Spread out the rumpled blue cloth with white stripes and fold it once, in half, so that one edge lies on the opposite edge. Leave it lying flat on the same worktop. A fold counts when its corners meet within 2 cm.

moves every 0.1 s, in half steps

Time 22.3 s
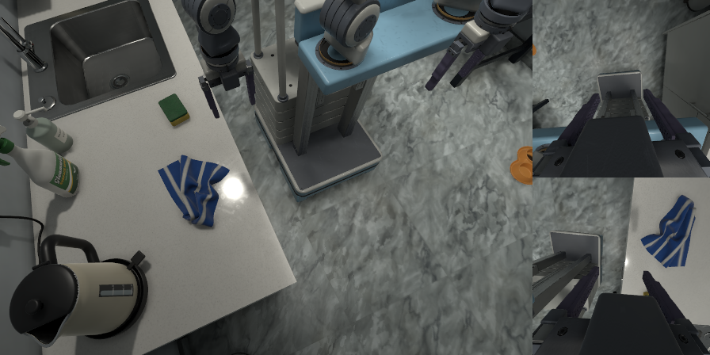C567 R476633349500600500408500460080e527530384 L598627360500600500408500461080e624529419

R500500500500500500496 L500500500500500500496
R494500499500504500500 L489498491496508502500
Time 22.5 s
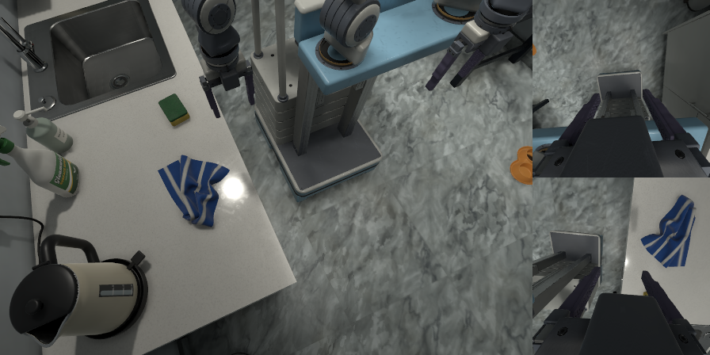C567 R476633349500600500408500461076e527530384 L598627359500600500408500461076e624529419

R486498496500508500496 L470496477489522507494
R472496492500512500500 L445492460482534510500
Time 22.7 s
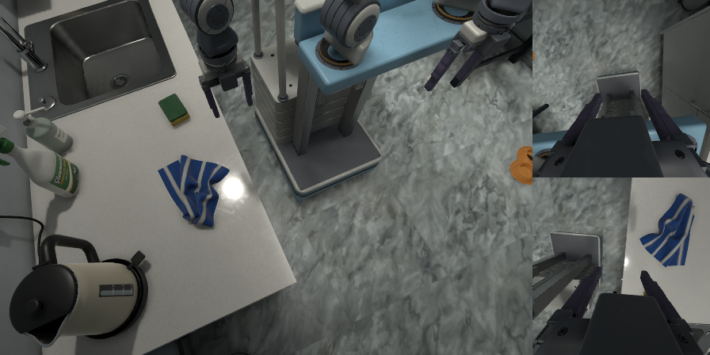C567 R475633349500600500407500463072e527531384 L596627357498600497406497467072e623529419

R461494490500516500497 L426488445478540513497
R453494488500516500500 L410486433476542513500
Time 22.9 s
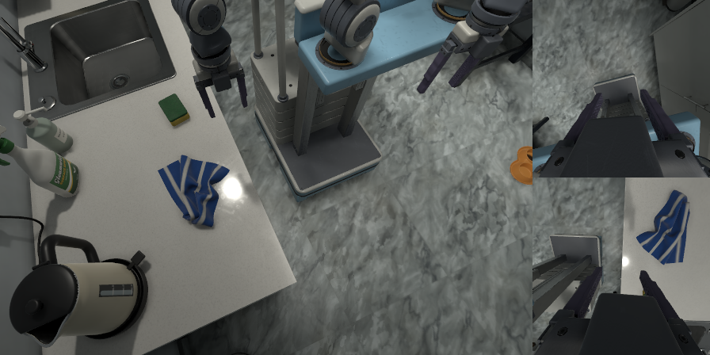C567 R471632348500600500406500467069e525531383 L590626353494599491403492478069e622529418

R447494487500518500496 L399484424476542513496
R445494487500518500500 L392484420475542515500
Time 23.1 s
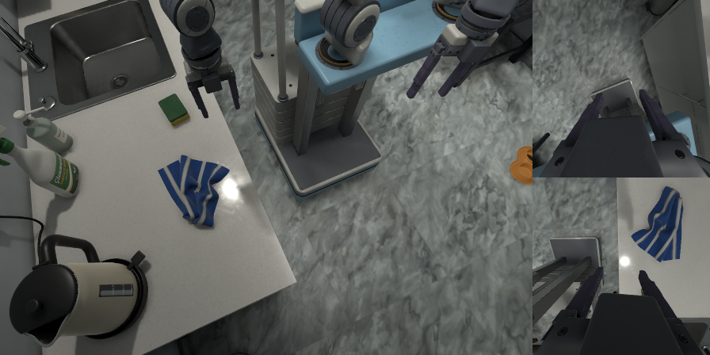C567 R467632347500600500404500471065e522532381 L581625347489598486401488490065e620530415

R443494486500518500496 L390484419475542515496
R444494485500516500500 L389484421475542515500
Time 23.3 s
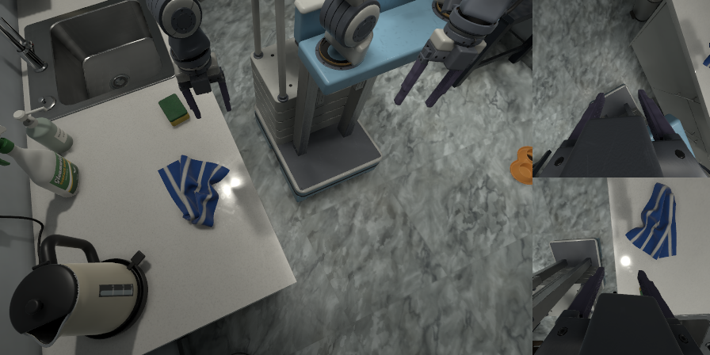C567 R463631346500600500403500476061e519533380 L573624340483597481401483503061e617531412

R444494485500516500496 L388486422476542513496
R443494486500516500500 L383486427476542513500
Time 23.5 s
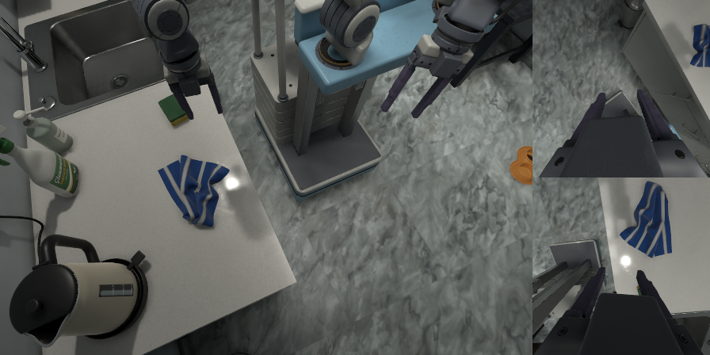C567 R458631344501600500402501481057e516535378 L563622334477595477403481516057e614533408

R443494486500516500496 L379488433475542515496
R443494486499516502500 L376490443475544515500
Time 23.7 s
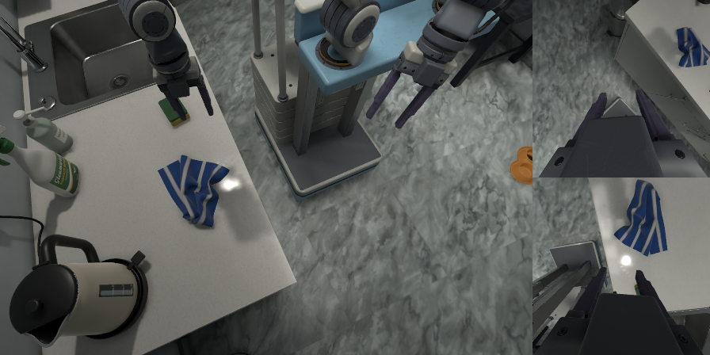C567 R453630343501600500401501485053e512537377 L554621329471592473407478529053e611535403

R446492486499516502497 L371492450475544515496
R446492486499518502500 L369494458476542516500
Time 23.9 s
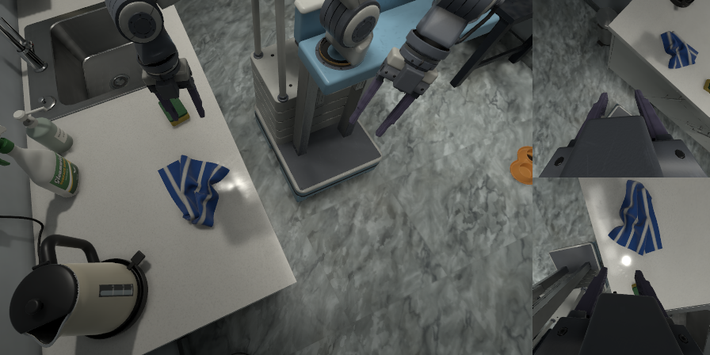C567 R449630342500600500401500490050e509538376 L543621325464589471412477541049e607538400

R444494485500518500496 L366496466476542516497
R443494486500518500500 L365498476477542514500
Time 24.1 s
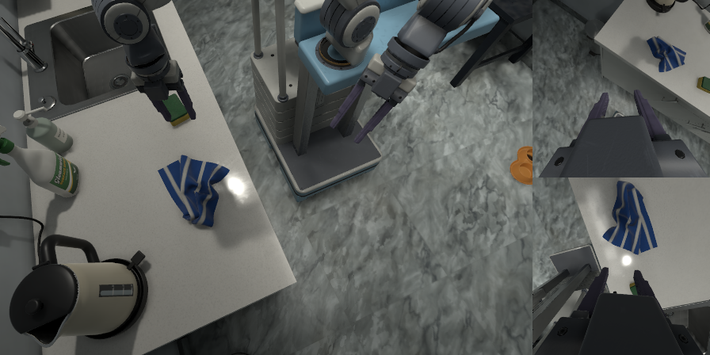C567 R444629341500600500400500495046e506540375 L532621322457585471418477553046e603541396

R443494486500516500496 L362500484476542513496
R443494486500516500500 L363502491475542515500
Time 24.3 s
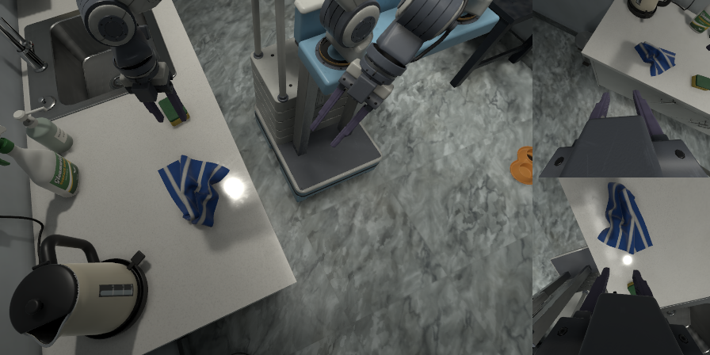C567 R440629340500600500400500500042e502543373 L521621320450582471426478564042e598544394

R444494485500516500500 L364502497475542515500
R444494485500516500500 L362504503475544515500
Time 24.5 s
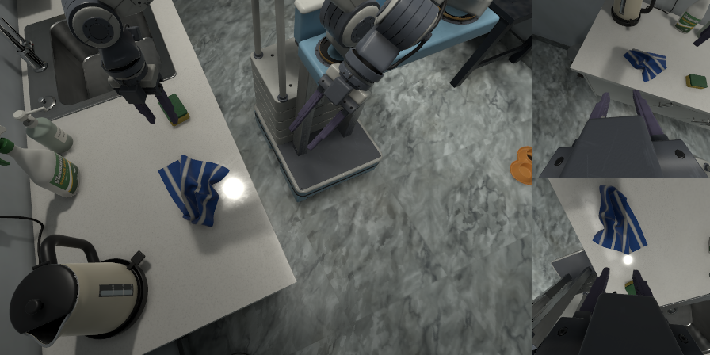C567 R435628338501600500400501504042e499546372 L510621320444578471435480573042e594548391

R446494486500516500500 L362504507475544515500
R445494487500518500500 L362506512476542516500
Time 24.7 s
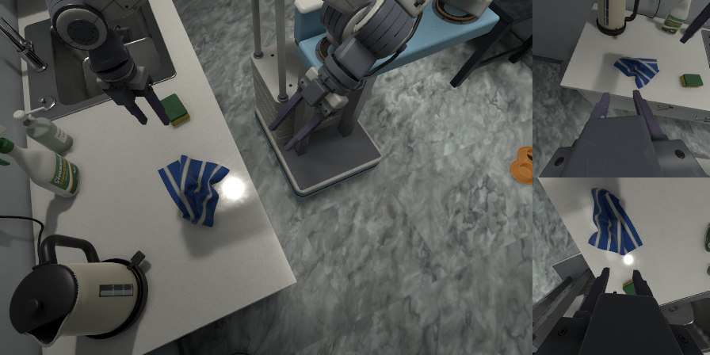C567 R431628337501600500400501509042e495549370 L499621321438573473445483582042e589553389

R443494486500518500497 L363506517477542514497
R443494486499518502500 L364506523477542514497
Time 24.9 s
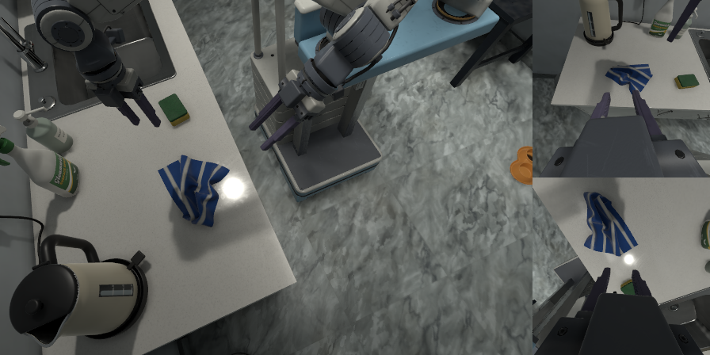C567 R426627336501600500401501514039e492552369 L488622322432569477456487589039e584558387

R444494485501516503500 L365508530476544513500
R447494487502516501500 L374508533475544515500
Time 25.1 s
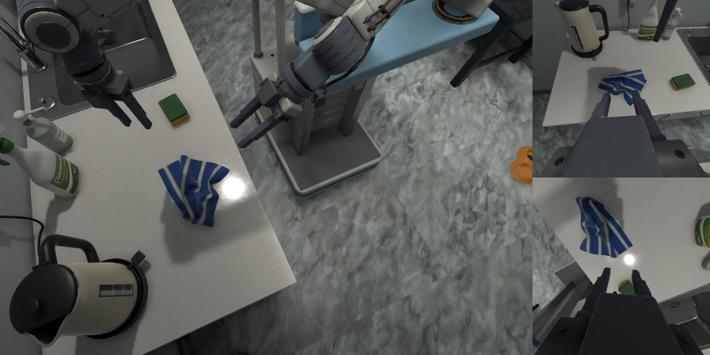C567 R422627335500600500402500518039e488556368 L477623324427566481468492594039e578565385

R452494487500516500500 L387508539476544516500
R460496489500514500500 L407506537480534514500
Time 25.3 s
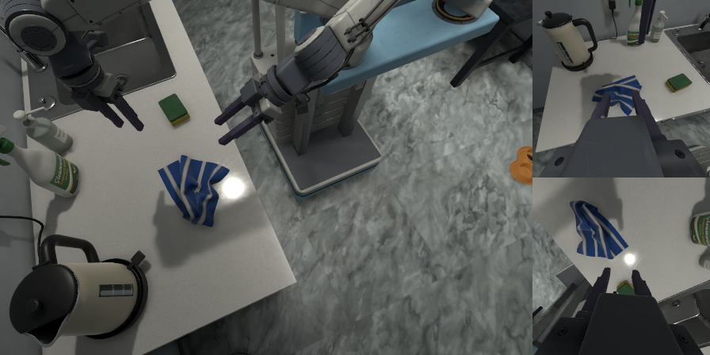C567 R418626334500600500403500523039e484562366 L468623327422561486479497598039e574572384

R467496492 L428506533
R477496495 L450504524
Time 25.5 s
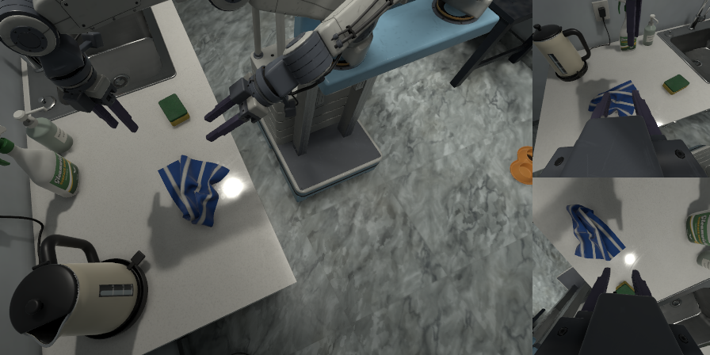C567 R415626333500600500403500525039e481566365 L462624330420559488485500599039e570578384

R488498497 L473502514
hold
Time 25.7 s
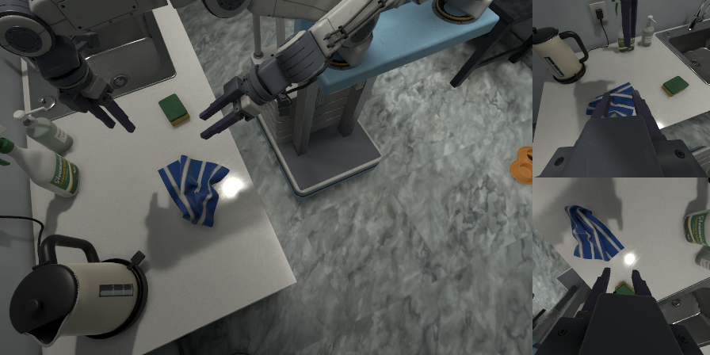C567 R414626333500600500403500525039e480569365 L460624331420559488485500599039e569581384

hold
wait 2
R500502500 L500502500
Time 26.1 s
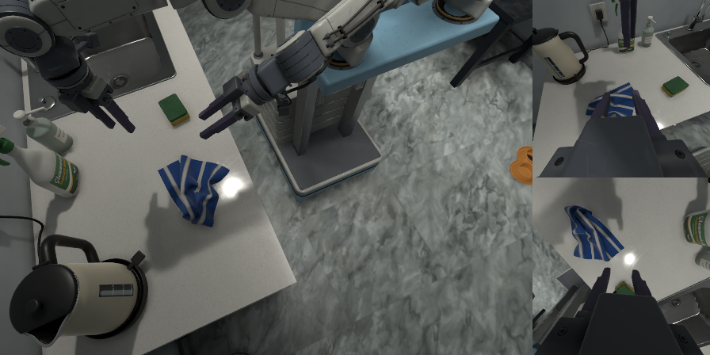C567 R414626333500600500403500525039e480569365 L460624331420559488485500599039e569581384

R500512500e500510500 L500512500e501514498
R500524500e500524500 L500524500e500528500
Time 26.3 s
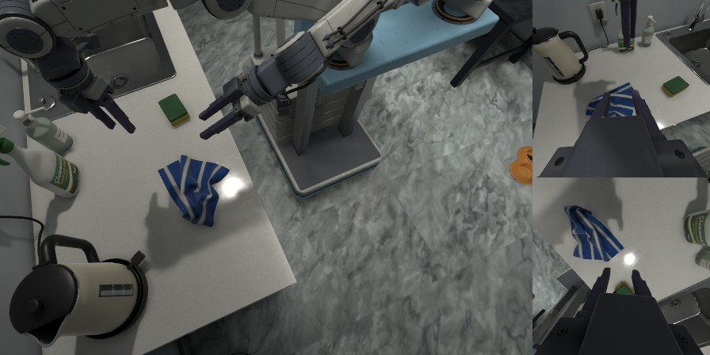C567 R414627333500600500403500525039e480569365 L460625331420559488485500599039e568581384

R500538500e500540500 L500540500e500542500
R500552500e502548501 L500552500e500550500
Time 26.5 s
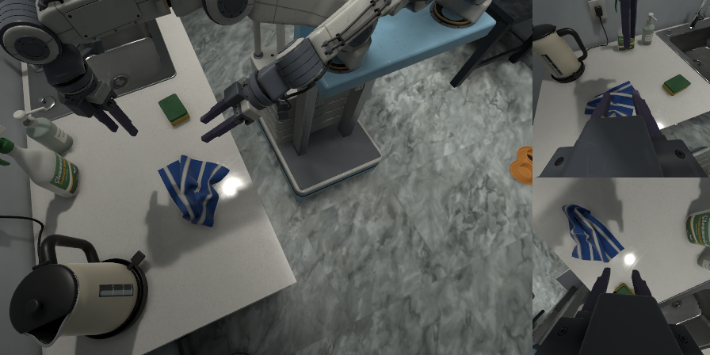C567 R414630333500600500403500525039e480572365 L460628331420559488485500599039e568584384

R500564500e502550501 L502564501e500556500
R502566501e502552501 L502566501e501558498
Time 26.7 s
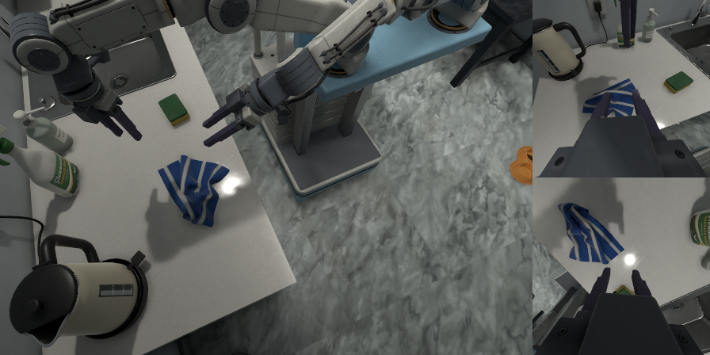C567 R414636333500600500403500525039e480576365 L460634331420559488485500599039e568589384

R502564501e502556501 L502564501e501560498
R500560500e500558500 L500558500e500560500
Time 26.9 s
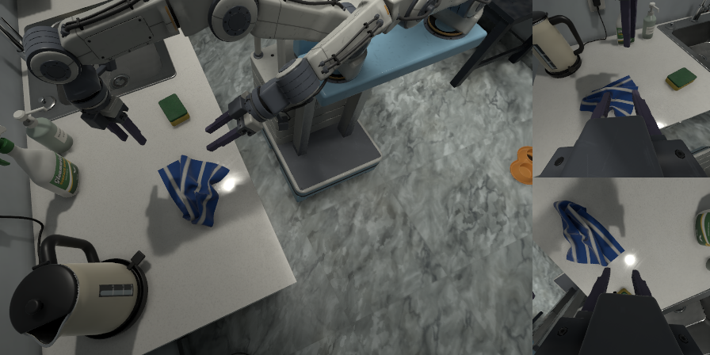C567 R414641333500600500403500525039e480581365 L460639331420559488485500599039e568593384

R500558500e500558500 L500556500e500560500
R500558500e500558500 L500556500e500560500
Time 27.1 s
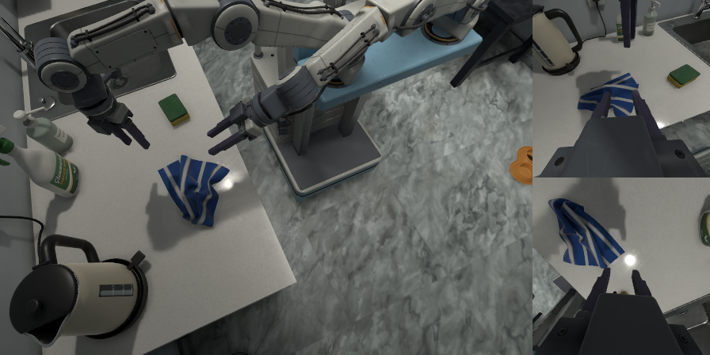C567 R414645333500600500403500525039e480585365 L460644331420559488485500599039e568598384

R500558500e500558500 L500558500e500560500
R500558500e500556500 L500558500e500558500
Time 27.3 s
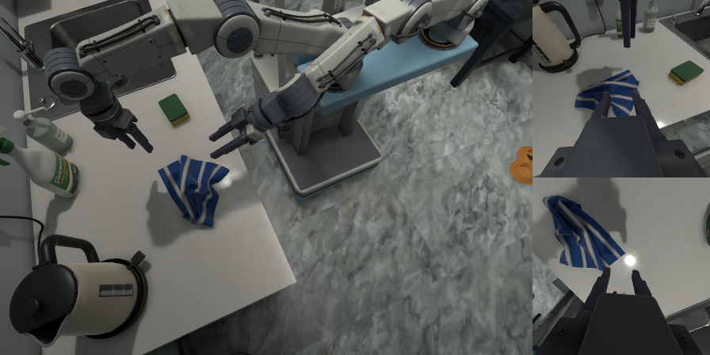C567 R414650333500600500403500525039e480590365 L460648331420559488485500599039e568603384

R500554500e500556500 L500554500e500556500
R500552500e500556500 L502552501e500556500
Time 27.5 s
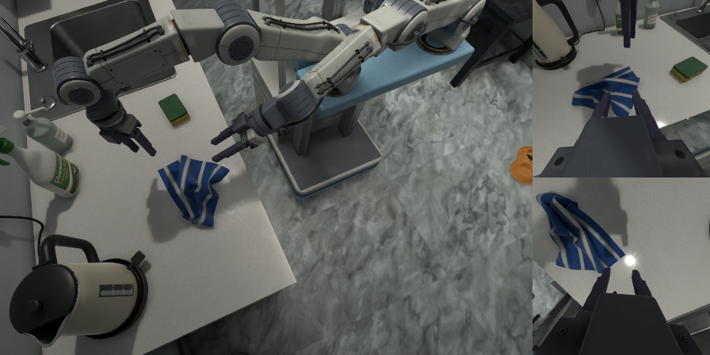C567 R414655333500600500403500525039e480595365 L460653331420559488485500599039e568608384

R500554500e500558500 L502556501e500558500
R500558500e500558500 L502558501e500560500
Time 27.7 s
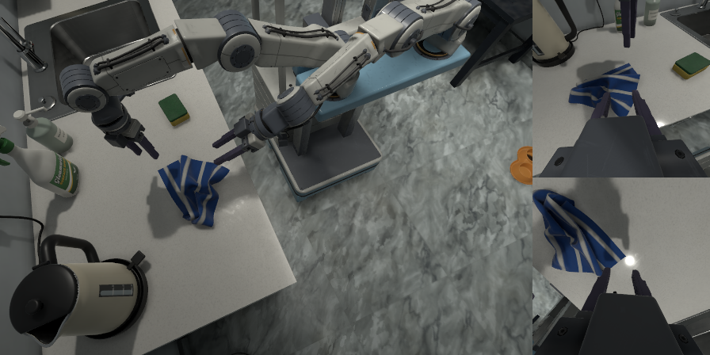C567 R414659333500600500403500525039e480599365 L460657331420559488485500599039e568612384

R500560500e500558500 L500560500e500560500
R500558500e500556500 L500556500e500558500
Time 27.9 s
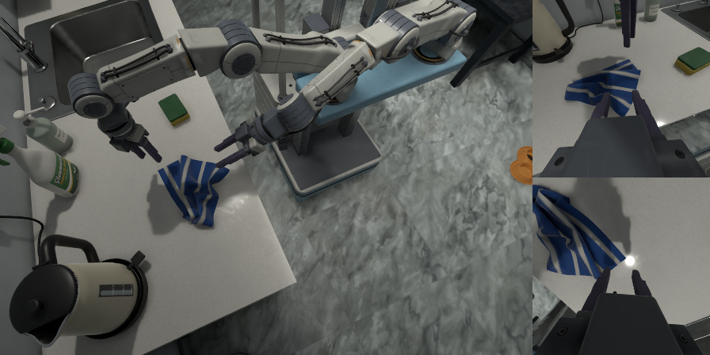C567 R414664333500600500403500525039e480604365 L460662331420559488485500599039e568617384

R500554500e500554500 L500554500e500558500
R500548500e500556500 L500548500e500556500
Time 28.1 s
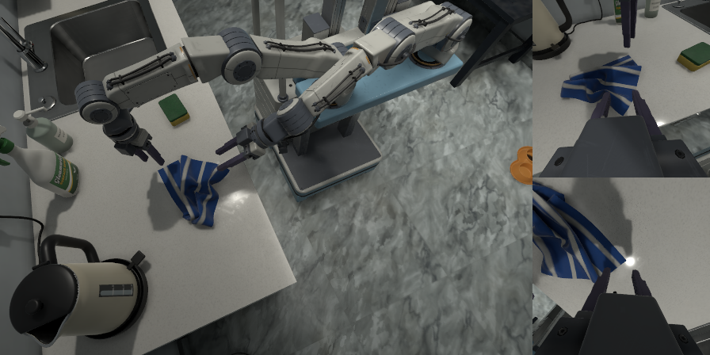C567 R414668333500600500403500525039e480609365 L460667331420559488485500599039e568621384

R500538500e500554500 L500538500e500552500
R499524502e500538500 L500524500e500536500
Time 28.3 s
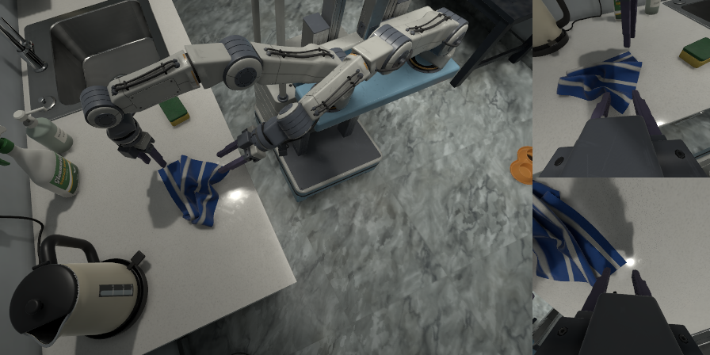C567 R414672333500600500403500525039e480613365 L460670331420559488485500599039e568626384

hold
hold
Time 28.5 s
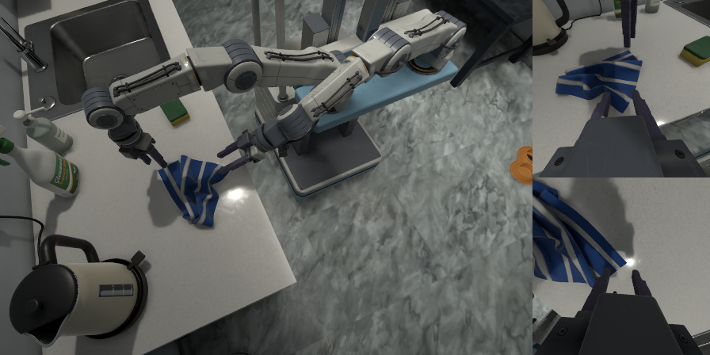C567 R414672333500600500403500525039e480615365 L460670331420559488485500599039e568628384

R500502500
hold
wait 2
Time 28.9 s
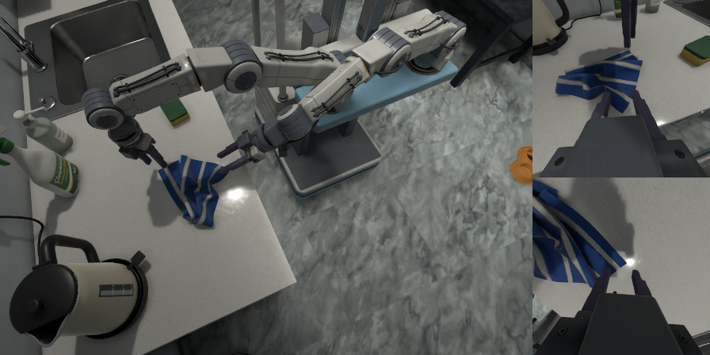C567 R414672333500600500403500525039e480616364 L460671331420559488485500599039e568628384

R493516496499500495487 L499518497500502500487
R488534493496500488500 L499536495
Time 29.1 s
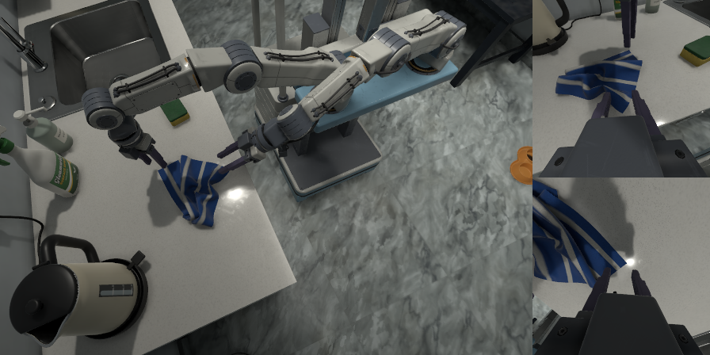C567 R414673333501600500403501525027e479617364 L460671331420559488485500599027e568628384

R487546494 L500550493
R492548498498500492500 L499548495
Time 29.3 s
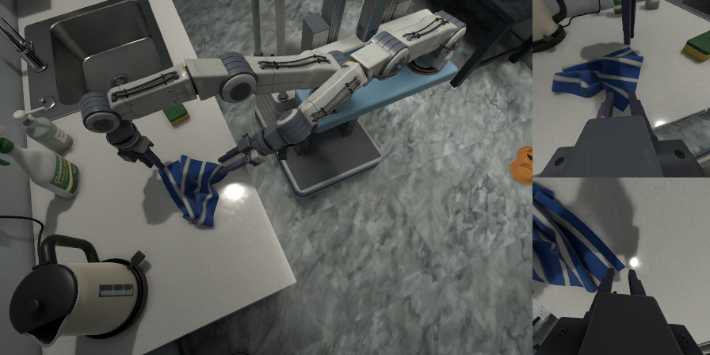C567 R412677332505600499403505525026e475625363 L460675330420559489486500599026e568630383

R498536499 L501538498
R498530499 L500530500
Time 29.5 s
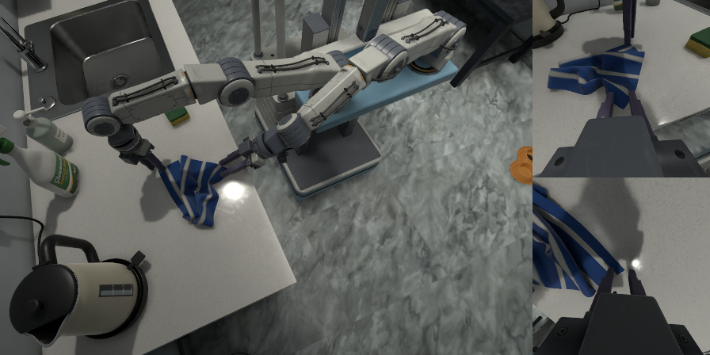C567 R412680332506600499403506525026e474627363 L460678330420559489486500599026e568632383

R500520500 L500520500
hold
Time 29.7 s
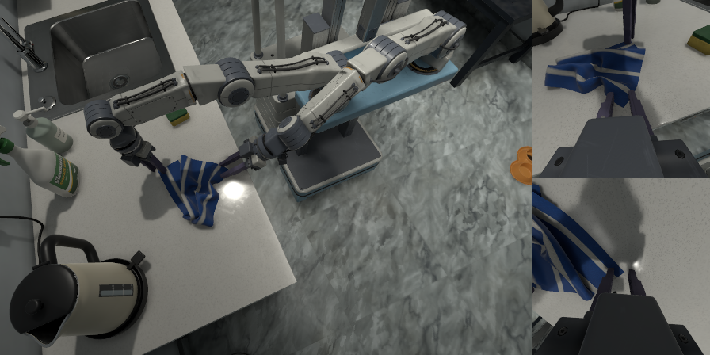C567 R412681332506600498403506525026e474626363 L460680330420558488486500599026e568632383

hold
hold
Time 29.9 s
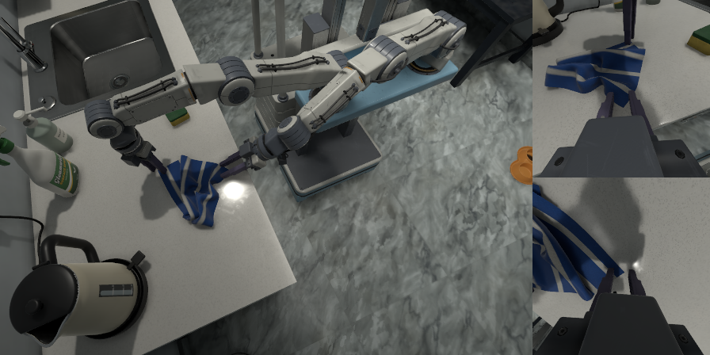C567 R412681332506600498403506525026e475626363 L460680330419558488486500599026e568632383

hold
R503506499500500500493 L502510501501500498490
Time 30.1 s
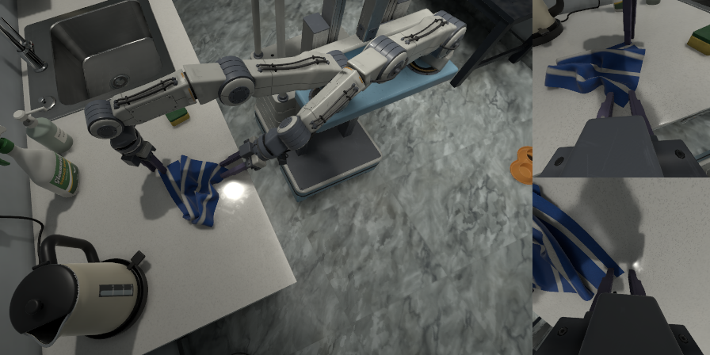C567 R412681332506600498403506525026e475626363 L460680330419558488486500599026e568632383

R505506499500500500484 L504510500501500498490
R509506496 L506510501501500498492
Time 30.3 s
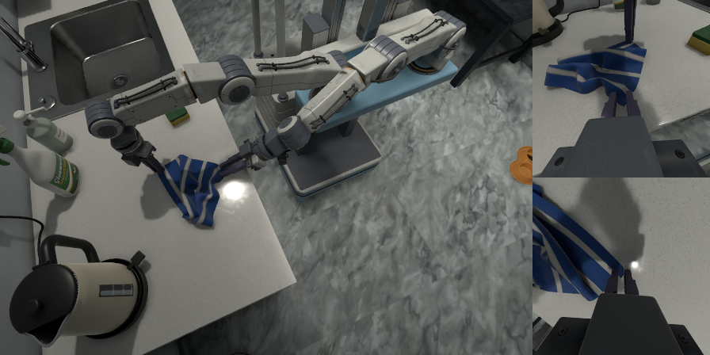C567 R412681332505600498403506525010e475625364 L460680330419558488486500599016e568632383

R508506498501500498495 L506510501501500498492
R509506496501500498495 L508510502
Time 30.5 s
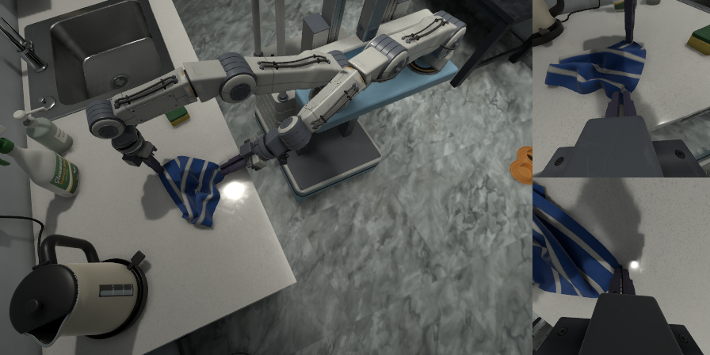C567 R413681332505600498403506525002e476623364 L460680330419558488486500599007e568631383

R508506498 L507510504501500498495
hold
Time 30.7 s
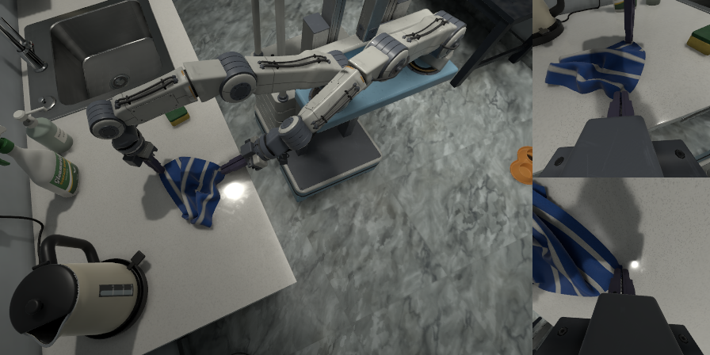C567 R413681332506600498403506525002e476623364 L460680330419558488486500599002e568630383

L503510502
hold
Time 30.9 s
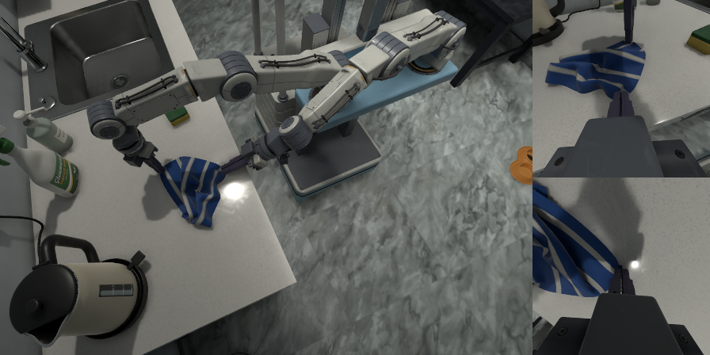C567 R414681332506600499403506525002e476622364 L461680330419557488486500599002e568630383

hold
R501484494495502509500 L503490502
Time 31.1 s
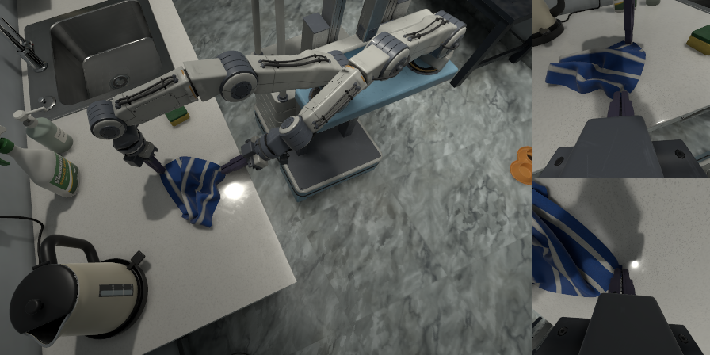C567 R414681332506600498403506525002e476622364 L461680330419558488486500599002e568630383

R502460489491502515500 L504466505501500503500
R503426480486504522500 L504436505500500504500
